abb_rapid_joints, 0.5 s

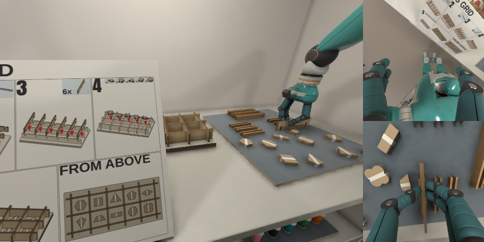R joints 77 120 -122 89 126 -38 -6, 187 -703 46, 6 -4 -100, 85 -52 8, 4, tips 0 -12 145, 12 10 147, -12 9 147. L joints 119 65 -52 107 -54 115 -8, 338 154 454, 0 0 -100, 0 -100 0, 126, tips 0 75 145, 12 -74 147, -12 -74 147. Torso joints 463. Base. Head -46 25. Camera 171 -66 264, 63 -65 -42, -72 -70 0
T_ROB_R: MoveAbsJ [77.3,120.1,-121.5,88.8,126.0,-37.9,-6.3], vmax, fine, tool0;
T_ROB_R: g_MoveTo 4.1;
T_ROB_R: Set_thumb [0.0,-11.8,145.5];
T_ROB_R: Set_index [11.5,9.5,147.3];
T_ROB_R: Set_middle [-11.5,9.1,147.1];
T_ROB_L: MoveAbsJ [119.5,65.1,-51.9,107.1,-53.5,115.5,-8.0], vmax, fine, tool0;
T_ROB_L: g_MoveTo 126.1;
T_ROB_L: Set_thumb [0.0,75.1,145.4];
T_ROB_L: Set_index [11.5,-74.1,146.5];
T_ROB_L: Set_middle [-11.5,-74.1,146.5];
Set_torso [463.4];
Set_base [0.0,0.0,0.0];
Set_head [-45.7,25.1];

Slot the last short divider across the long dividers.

T_ROB_R: MoveAbsJ [77.2,121.3,-119.9,89.4,124.8,-39.4,-5.6], vmax, fine, tool0;
T_ROB_R: g_MoveTo 0.0;
T_ROB_R: Set_thumb [0.0,14.6,132.1];
T_ROB_R: Set_index [11.5,-11.2,136.8];
T_ROB_R: Set_middle [-11.5,-7.7,138.1];
Set_head [-45.7,25.0];
